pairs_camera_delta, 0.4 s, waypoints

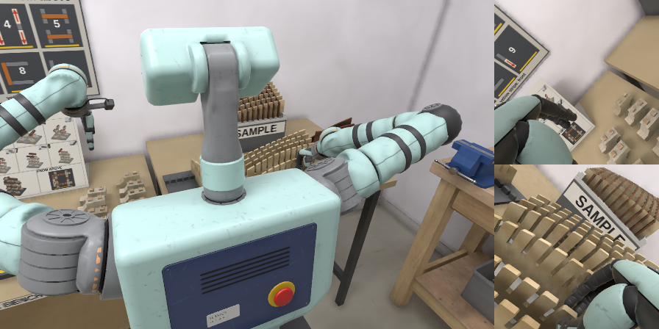R 192 23 1096, -11 81 57, -37 -57 74, 13, tips 12 27 104, 17 52 105, 3 53 106. L -422 -70 840, -4 85 52, 40 49 -77, 81, tips 13 10 103, 18 -89 104, 3 -89 105. Base. Camera 658, 4 -85 -52

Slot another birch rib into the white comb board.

R: position x=-13 y=-113 z=-72 rotation rx=-3.6 ry=+1.1 rz=-4.4 grip=+1 thumb thumb_x=+0 thumb_y=-1 thumb_z=+0 index index_x=+0 index_y=+0 index_z=+0 middle middle_x=+0 middle_y=+0 middle_z=-1 | L: position x=+0 y=+0 z=+0 rotation rx=+0.1 ry=+0.0 rz=+0.0
